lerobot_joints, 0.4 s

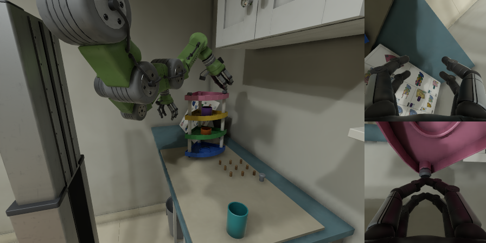R joints -50 37 45 37 119 105 95, 609 244 384, 67 6 -74, -8 100 0, 0, tips 18 -4 146, 18 5 146, -18 5 146, -18 -4 146. L joints 51 -6 37 91 126 143 25, 357 527 168, 16 14 -98, -66 75 0, 66, tips 18 41 147, 18 -41 147, -18 -41 147, -18 41 147. Torso joints 848. Base. Camera 147 -586 478, 25 92 -29, 96 -26 0
{"right_j1.pos": -49.7, "right_j2.pos": 37.3, "right_j3.pos": 45.4, "right_j4.pos": 36.6, "right_j5.pos": 118.7, "right_j6.pos": 105.2, "right_j7.pos": 95.1, "right_grip.pos": 0, "right_thumb_x.pos": 18.1, "right_thumb_y.pos": -4.2, "right_thumb_z.pos": 145.7, "right_index_x.pos": 18.4, "right_index_y.pos": 4.6, "right_index_z.pos": 145.6, "right_middle_x.pos": -18.4, "right_middle_y.pos": 4.6, "right_middle_z.pos": 145.5, "right_ring_x.pos": -18.4, "right_ring_y.pos": -4.3, "right_ring_z.pos": 145.6, "left_j1.pos": 51.2, "left_j2.pos": -6.1, "left_j3.pos": 37.3, "left_j4.pos": 91.4, "left_j5.pos": 125.7, "left_j6.pos": 143.4, "left_j7.pos": 24.7, "left_grip.pos": 52, "left_thumb_x.pos": 18.5, "left_thumb_y.pos": 41.3, "left_thumb_z.pos": 146.7, "left_index_x.pos": 18.4, "left_index_y.pos": -40.9, "left_index_z.pos": 146.6, "left_middle_x.pos": -18.4, "left_middle_y.pos": -40.9, "left_middle_z.pos": 146.7, "left_ring_x.pos": -18.4, "left_ring_y.pos": 40.6, "left_ring_z.pos": 146.7, "t1.pos": 847.6, "forward.pos": 0.0, "left.pos": 0.0, "turn_left.pos": 0.0}

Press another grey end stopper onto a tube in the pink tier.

{"right_j1.pos": -49.4, "right_j2.pos": 37.2, "right_j3.pos": 44.6, "right_j4.pos": 36.6, "right_j5.pos": 119.3, "right_j6.pos": 104.3, "right_j7.pos": 95.6, "right_grip.pos": 0, "right_thumb_x.pos": 18.4, "right_thumb_y.pos": 27.7, "right_thumb_z.pos": 122.5, "right_index_x.pos": 18.4, "right_index_y.pos": -38.9, "right_index_z.pos": 108.9, "right_middle_x.pos": -18.4, "right_middle_y.pos": -37.7, "right_middle_z.pos": 109.1, "right_ring_x.pos": -18.4, "right_ring_y.pos": 38.8, "right_ring_z.pos": 109.2, "left_j1.pos": 51.1, "left_j2.pos": -5.9, "left_j3.pos": 37.2, "left_j4.pos": 91.2, "left_j5.pos": 125.7, "left_j6.pos": 143.3, "left_j7.pos": 24.8, "left_grip.pos": 52, "left_thumb_x.pos": 18.5, "left_thumb_y.pos": 41.1, "left_thumb_z.pos": 146.7, "left_index_x.pos": 18.4, "left_index_y.pos": -40.9, "left_index_z.pos": 146.9, "left_middle_x.pos": -18.4, "left_middle_y.pos": -41.3, "left_middle_z.pos": 146.8, "left_ring_x.pos": -18.4, "left_ring_y.pos": 41.0, "left_ring_z.pos": 146.7, "t1.pos": 847.2, "forward.pos": 0.1, "left.pos": 0.0, "turn_left.pos": 0.0}
